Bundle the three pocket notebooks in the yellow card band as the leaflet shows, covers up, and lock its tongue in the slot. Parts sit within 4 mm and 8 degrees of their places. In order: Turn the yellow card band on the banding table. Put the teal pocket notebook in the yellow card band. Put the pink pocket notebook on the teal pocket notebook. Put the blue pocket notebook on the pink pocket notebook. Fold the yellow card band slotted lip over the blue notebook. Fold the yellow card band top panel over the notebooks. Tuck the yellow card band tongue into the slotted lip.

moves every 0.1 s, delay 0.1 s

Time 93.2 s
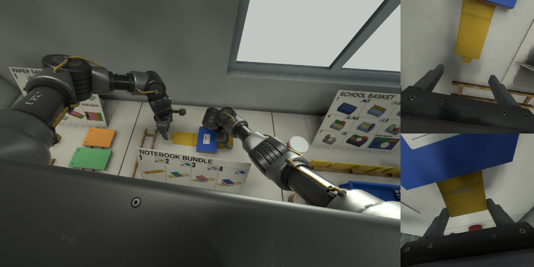C562 R541696344553585493514500599079e552618293 L460684353500600500487500401096e413581334 E509562

R494495501499499492500
R497497500
R499498500500500499500
R501500499
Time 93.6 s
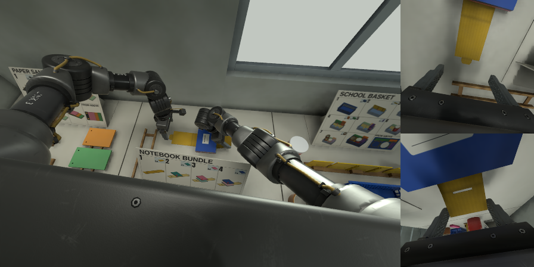C562 R539694344562578492513499599079e544613296 L461684353500600500487500401096e413581334 E509562

hold
R501501500 L503501500499500498492
R500502500499499501500 L509502499498500492500
R501504499499499502500 L514503499498500486500
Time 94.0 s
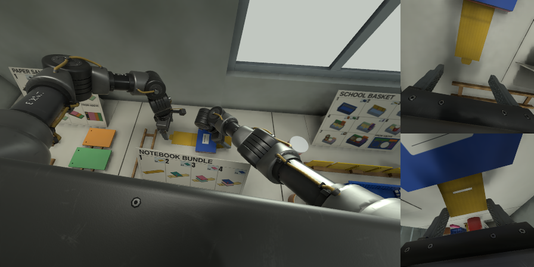C562 R539695344562578492513499599079e544613296 L461684353501600500487500401096e413581334 E509562

R501505499499499502500 L516503499498500484492
R501505499500499502500 L516504498498500484500
R500504499500500502500 L516503498498500484492e485507491
R501504499500500502500 L516504498498500483500
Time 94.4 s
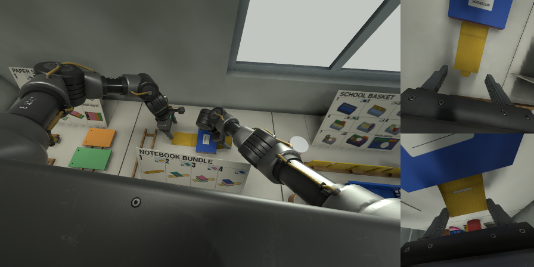C562 R540696344560580493512500599079e545613296 L467686352522598497487500401080e407585330 E509562

L516503499498500483492
L516503498498500484500
L516502499498499484492
L518503499498499484500
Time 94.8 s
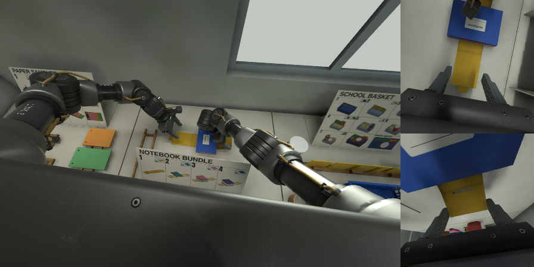C562 R540698344559581493512500599079e546614296 L474687352544590494487500401064e402589327 E509562

L521506497498500485494
L526507496499500486500
L528508496499500487500
L528507497499500487500
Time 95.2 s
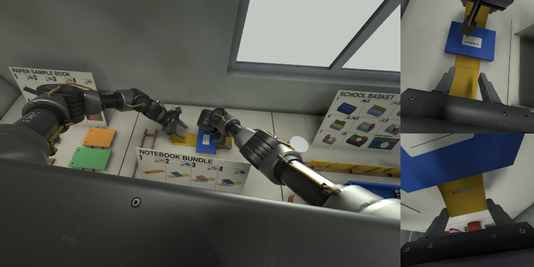C562 R540697344559581493512500599079e546614296 L483689351562578492487500401050e403596323 E509562

L528507497498500487500
L528508496498500487500
L529508496498500487500
L526507496499500489500
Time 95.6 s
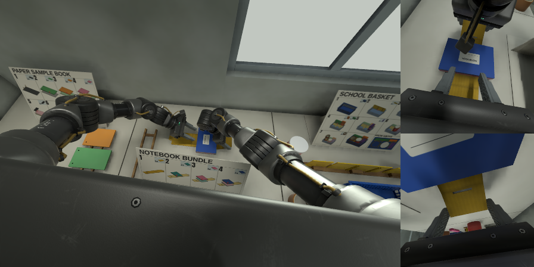C562 R540697344559581493512500599079e546614296 L495692350576565490487500401050e410605320 E509562

L520506497500499493500
L513506499500499498500
L512506500
L510506500
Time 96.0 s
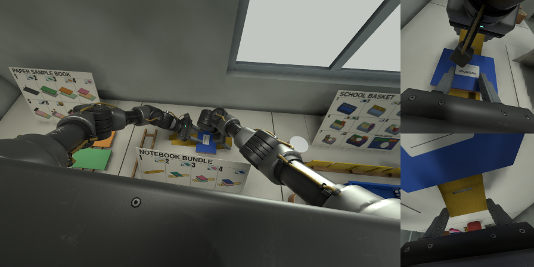C562 R540697344559581493512500599079e546614296 L504695348582556489487500401050e418610318 E509562

L506506499
L501505499
L500503499
hold
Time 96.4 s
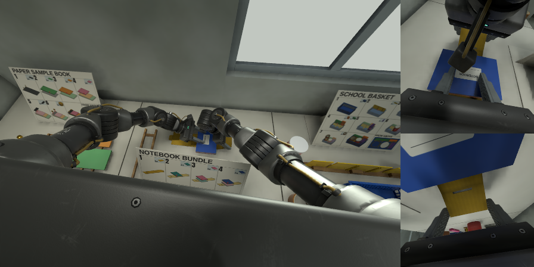C562 R540697344559581493512500599079e546614296 L506698348582556490487500401050e422612317 E509562

L500501500
L500502499
L500503499
hold
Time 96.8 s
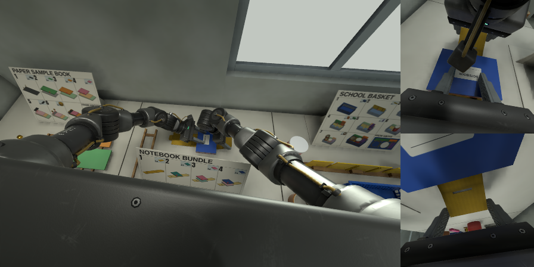C562 R540698344559581493512500599079e546614296 L506698348582556489487500401050e423612317 E509562

hold
R500499500498500499500
R499498500498500498500
R498496500498500498500e496500499
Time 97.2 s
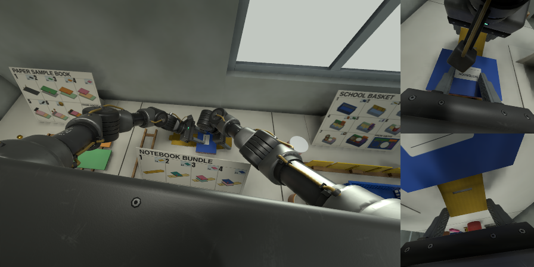C562 R540698344559580493512500599079e545614296 L507698348582556490487500401050e423612317 E509562

R498496500e500503497
R498497500e500502499
Re499499501
hold
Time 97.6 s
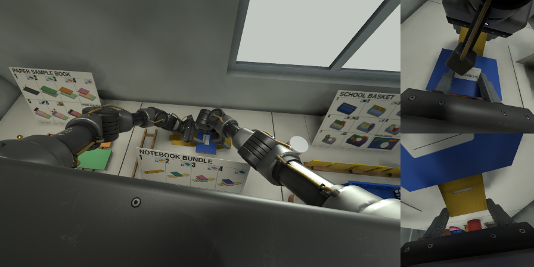C562 R539696344561579492512500599079e544614295 L507698348582556489487500401050e423612317 E509562

L499503500
hold
R500499500499500500500
hold
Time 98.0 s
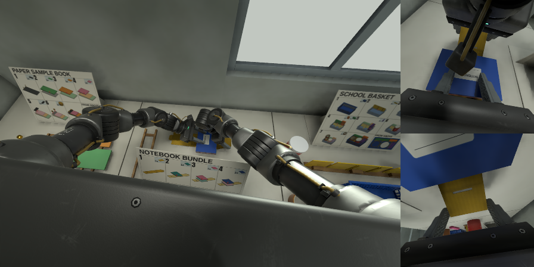C562 R539696344561579492512500599079e544614295 L507698348582556489487500401050e423612318 E509562

hold
Re503504496
hold
R499498500
R497497500
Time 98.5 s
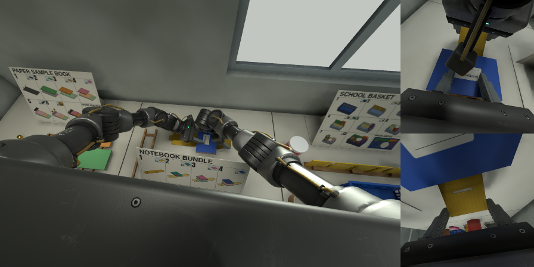C562 R539696344561579492512500599079e545615294 L507698348582556489487500401050e423612317 E509562

R497498500500500501500
R497498500500500502500
R498499500500500503500
R498499501500500503500
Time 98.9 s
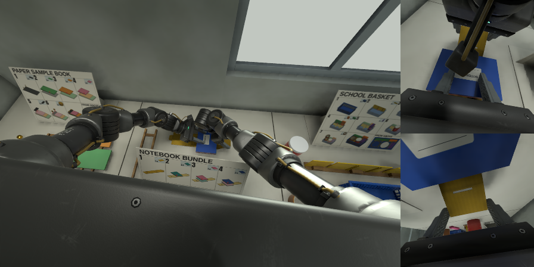C562 R538695344560579493512500599079e546616294 L507698348582556490487500401050e423612317 E509562

R498499501500500503500
R498499501500500503500
R499500501
hold
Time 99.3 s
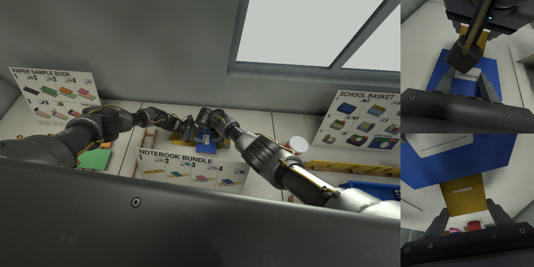C562 R538695344557582493512500599079e548617293 L507698348582556490487500401050e423612317 E509562

hold
R499500501500501501517
hold
hold
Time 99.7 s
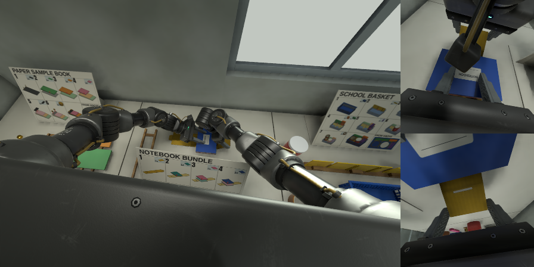C562 R538695344557582493512500599079e548617293 L507698348582556490487500401050e423612318 E509562

hold
R500501500500500500500
hold
R500500500
hold
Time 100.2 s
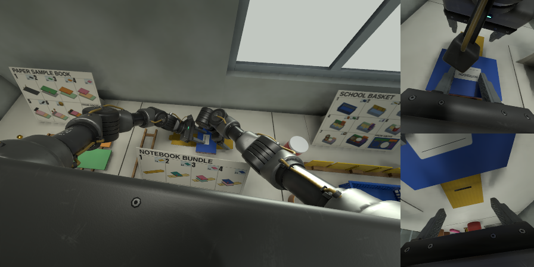C562 R537695345556582493512500599096e548617293 L507698348582556490487500401050e423612317 E509562

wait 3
Re498496504
Re497492508
Re495490509
hold
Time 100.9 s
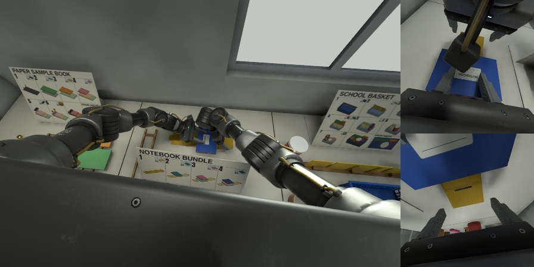C562 R537695344556582493512500599096e547616295 L507698348582556490487500401050e423612318 E509562

hold
hold
R504500499501500506500
R507500499501500512500
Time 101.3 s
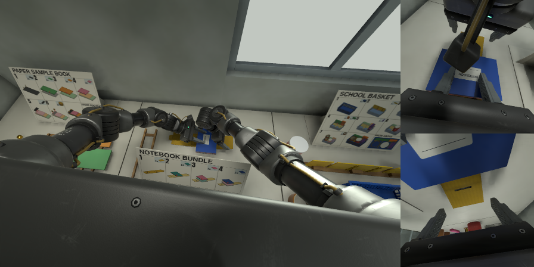C562 R537695344556582493512500599096e547614296 L507698348582556490487500401050e423612317 E509562

R512500498501499514500
R511500499502499514500
R511500499502500514500
R510500499501500513500
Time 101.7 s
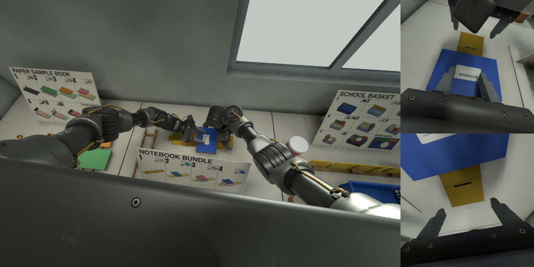C562 R541695344540591496511500599096e558623289 L506698348582556490487500401050e423612317 E509562

R507500499501500508500
hold
hold
hold
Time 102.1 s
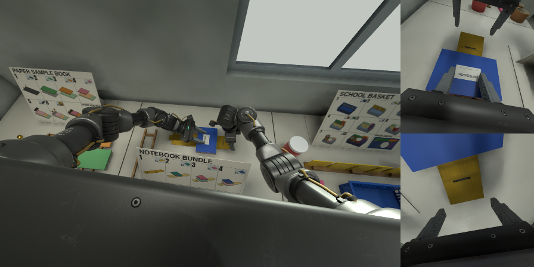C562 R544695343528596497511500599096e563627284 L507698348582556490487500401050e423612318 E509562

Re500497505
Re500492510
Re500488515
Re501485519
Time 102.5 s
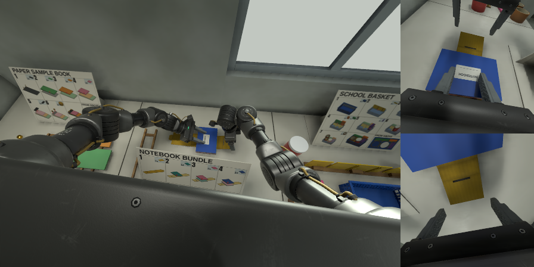C562 R544695344529596497511500599096e563625286 L507698348582556490487500401050e423612318 E509562

Re501483521
Re501482521
Re501481521
Re501481520
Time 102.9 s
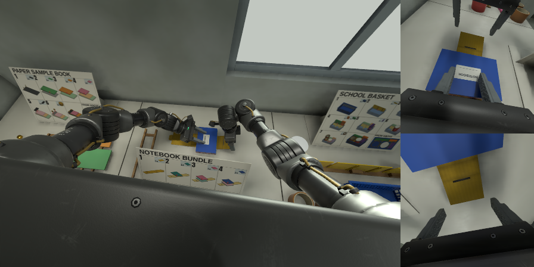C562 R544695343529596498511499599096e564619294 L507698348582556490487500401050e423612317 E509562

Re500481518
Re500481517
Re499482515
Re498482515
